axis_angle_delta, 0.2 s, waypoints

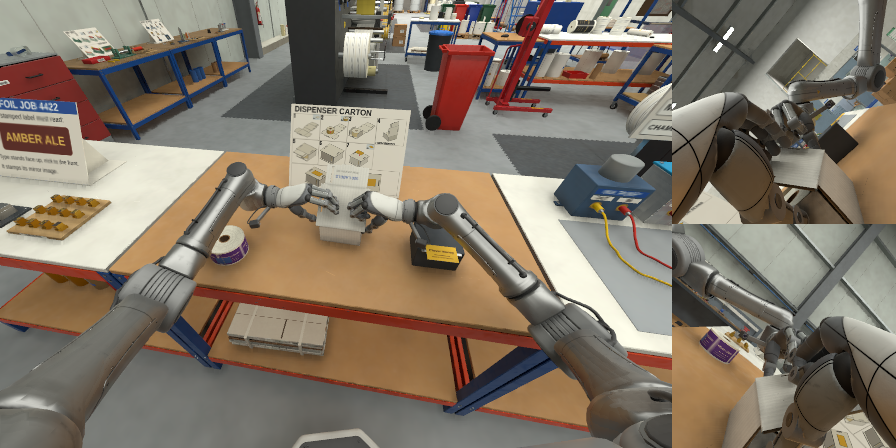R 643 -96 950, 29 67 -68, 15 67 73, 38, tips 9 -8 131, 23 45 69, 7 47 80, -11 43 71. L 674 -33 953, -6 -79 -61, 26 58 -77, 68, tips 11 -2 133, 24 -86 135, 7 -86 135, -7 -84 134. Base. Camera 139 -8 1427, 72 -7 -69, -9 -100 0

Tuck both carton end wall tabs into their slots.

right position: 0.0 0.0 0.0; rotation: 0.97 -0.23 0.07 0.1; gripper: 3.6; thumb: 0.1 0.2 0.1; index: 0.0 0.0 0.0; middle: 0.0 0.0 0.1; ring: 0.0 0.0 -0.1
left position: 0.0 -0.1 -0.1; rotation: 0.75 0.67 -0.02 0.8; gripper: 6.7; thumb: 0.0 -0.1 0.0; index: 0.0 0.0 0.0; middle: 0.0 0.1 0.1; ring: 0.0 0.0 0.0
base: 0.0 0.0 0.0
